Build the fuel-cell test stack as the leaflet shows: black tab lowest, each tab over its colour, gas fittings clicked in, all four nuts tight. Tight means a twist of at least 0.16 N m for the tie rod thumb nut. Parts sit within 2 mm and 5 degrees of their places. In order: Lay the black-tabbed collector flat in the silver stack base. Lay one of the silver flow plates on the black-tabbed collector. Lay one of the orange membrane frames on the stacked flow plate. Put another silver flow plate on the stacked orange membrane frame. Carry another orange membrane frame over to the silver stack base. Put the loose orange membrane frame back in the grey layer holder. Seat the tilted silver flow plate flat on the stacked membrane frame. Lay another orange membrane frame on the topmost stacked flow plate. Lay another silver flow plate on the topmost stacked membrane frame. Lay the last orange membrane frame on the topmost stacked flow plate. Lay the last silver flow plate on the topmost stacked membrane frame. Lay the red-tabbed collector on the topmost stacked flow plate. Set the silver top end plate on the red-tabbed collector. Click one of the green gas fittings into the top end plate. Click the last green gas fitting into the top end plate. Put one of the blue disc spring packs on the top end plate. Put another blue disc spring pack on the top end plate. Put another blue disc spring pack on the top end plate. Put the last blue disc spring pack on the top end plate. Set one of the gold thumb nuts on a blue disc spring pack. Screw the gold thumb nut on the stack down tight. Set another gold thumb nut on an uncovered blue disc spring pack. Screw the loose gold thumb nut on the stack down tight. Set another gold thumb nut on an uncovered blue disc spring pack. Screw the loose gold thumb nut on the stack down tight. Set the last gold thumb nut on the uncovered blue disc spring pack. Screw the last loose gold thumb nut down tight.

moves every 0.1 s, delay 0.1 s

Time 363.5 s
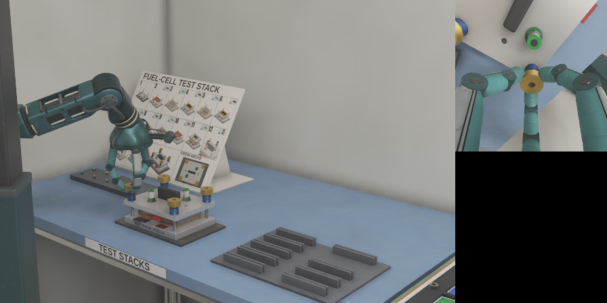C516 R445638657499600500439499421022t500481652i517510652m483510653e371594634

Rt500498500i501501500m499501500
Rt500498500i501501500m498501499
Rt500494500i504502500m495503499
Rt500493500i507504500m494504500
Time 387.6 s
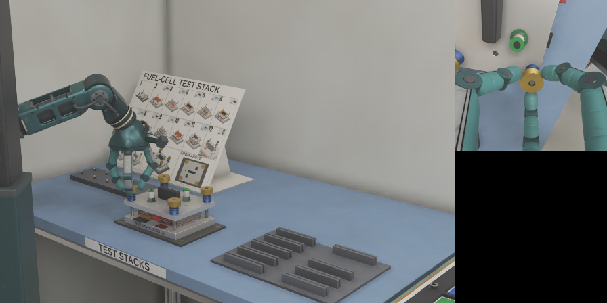C516 R444638657500600500415500448032t500478651i520512651m477513652e366594632

R499479500500495500500t500493501
R494474501500491500500t500493501i506503501
R485469501500487500500i503502501
R479470502500486501500i502501501
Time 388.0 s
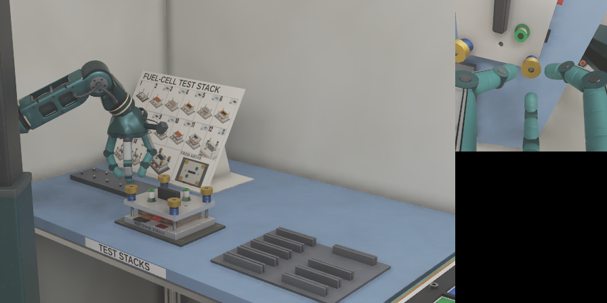C516 R443628657501600500420501440043t500471652i525515652m474515652e367594633

R478476502499488501500t500499500
R483485501499491501500
R492494501
R499499500
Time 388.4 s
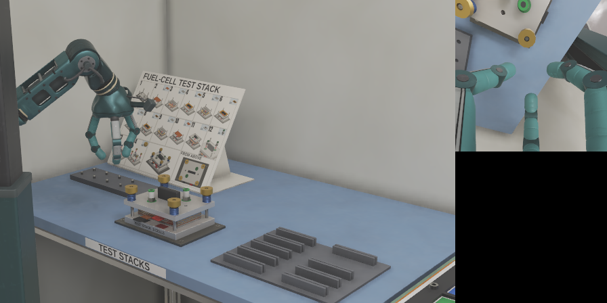C516 R434619657500600500431500428045t500470652i527515653m473515652e366594633

hold
hold
hold
hold
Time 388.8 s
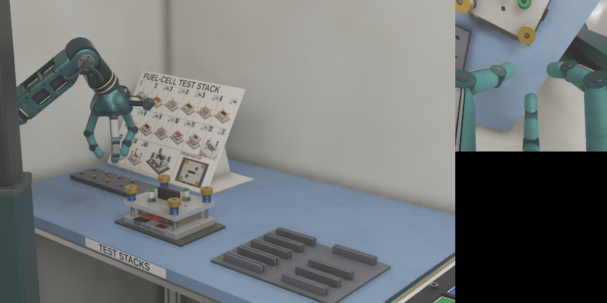C516 R435619657500600500431500428045t500469652i527515653m473515652e366594633

hold
hold
hold
hold
